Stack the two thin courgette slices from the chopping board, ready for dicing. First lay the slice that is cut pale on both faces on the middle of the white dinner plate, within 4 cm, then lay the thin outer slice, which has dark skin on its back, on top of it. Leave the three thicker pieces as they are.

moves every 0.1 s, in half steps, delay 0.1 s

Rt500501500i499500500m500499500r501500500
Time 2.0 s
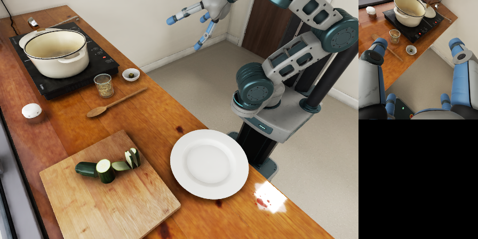C548 R510576437433565535563525573160t500407658i593500658m500593658r407500658e614564402

R497506489499498499500t500512500i488500500m500488500r512500500
R490516469499496499500
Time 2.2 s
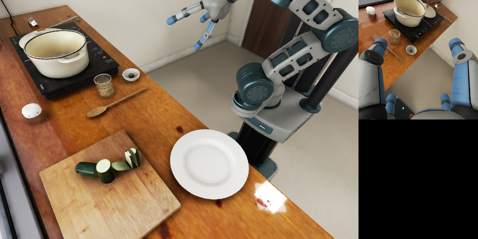C548 R510577437433566535563525574160t500411658i590500658m500590658r410500658e615564403

R481528447497492494500t500511499i489500499m500489499r511500499
R474538430495486493500t500511499i490500499m500490499r510500499
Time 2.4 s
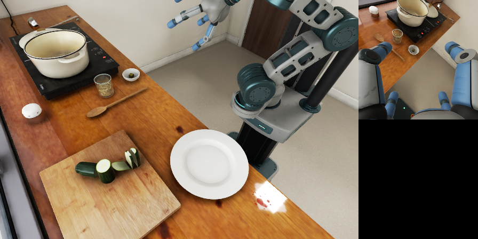C548 R509578433433566533562525574145t500418658i582500658m500582658r418500658e615564403

R470546421493480490500t500512500i489500500m500489500r511500500
R468550414492476488500t500512500i488500500m500488500r512500500
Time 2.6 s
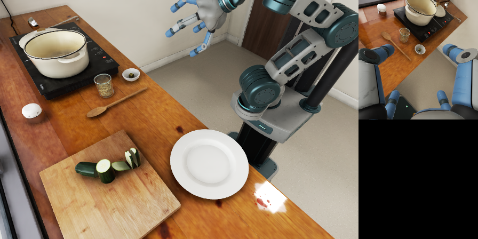C548 R505584423433570527557525578129t500427657i575500657m500575657r425500657e614561406

R468550411491474486500t500513500i488500500m500488500r512500500
R467550409490472488500t500512500i488500500m500488500r512500500
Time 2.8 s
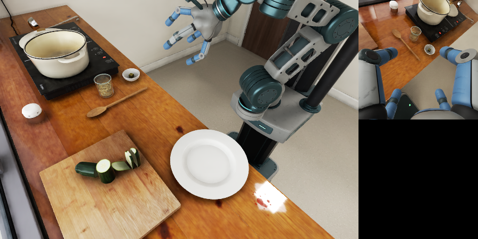C548 R503588416435573521553524581117t500433657i569500658m500569658r431500658e612560407

R467550412488470489500t500511500i488500500m500488500r512500500
R465552414487466488500t500505500i489500500m500489500r510500500
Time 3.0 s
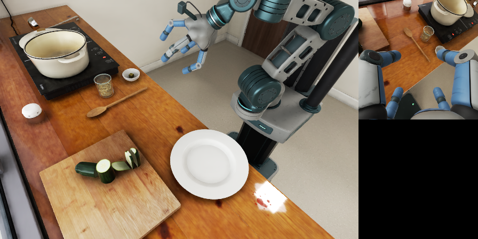C548 R498595404437577510544525586099t500443657i560500658m500560658r440500658e607559412

R465552414487466488500t500504500i495500500m500495500r505500500
R464552415485466489500t500501500i499500500m500499500r501500500
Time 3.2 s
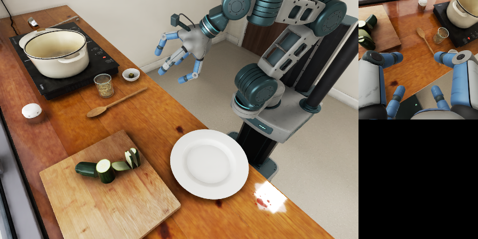C548 R495600395440580499535527590091t500445657i555500658m500555658r444500658e602557415

R464552412487466491500t500508499i491500499m500491499r510500499
R464552412486466492500t500501500i498500500m500498500r502500500
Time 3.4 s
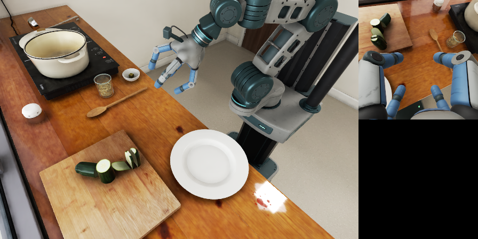C548 R491606386443582489525530592087t500448657i554500657m500554657r446500657e596555417

R462552411486468492500
R462554411486470495500
